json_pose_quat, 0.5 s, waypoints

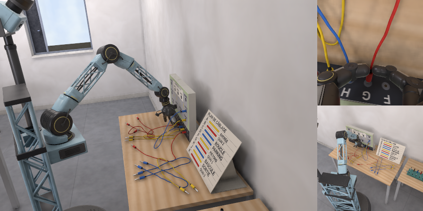R 847 11 38, 23 -15 -96, 27 96 -9, 3, tips 0 -13 158, 30 124 157, 0 14 160, -30 125 157. Base. Camera -82 -1439 888, 45 81 -37, 86 -51 -7
{"arm": {"position": [0.847, 0.011, 0.038], "rotation": [0.124, 0.128, 0.982, -0.061], "gripper": 0.003, "thumb": [0.000, -0.013, 0.158], "index": [0.030, 0.124, 0.157], "middle": [0.000, 0.014, 0.160], "ring": [-0.030, 0.125, 0.157]}, "base": [0.000, 0.000, 0.000]}

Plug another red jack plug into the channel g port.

{"arm": {"position": [0.860, 0.007, 0.035], "rotation": [0.128, 0.127, 0.981, -0.068], "gripper": 0.000, "thumb": [0.000, -0.010, 0.155], "index": [0.030, 0.114, 0.165], "middle": [0.000, 0.004, 0.156], "ring": [-0.030, 0.113, 0.166]}}
